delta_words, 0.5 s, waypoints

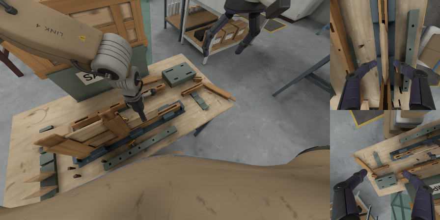R 172 199 310, -1 100 2, -99 0 -13, 84, tips 0 -50 146, 0 50 147. L -113 461 234, -1 100 2, 49 2 -87, 37, tips 0 27 146, 0 -27 147. Base. Camera 609, 0 88 48, 100 0 0

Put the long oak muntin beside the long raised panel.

R left 1t500500500i500500500 L left 61 up 164 near 51 tipnear 1 tipright 1 open 1t500500500i500499500 B500500500
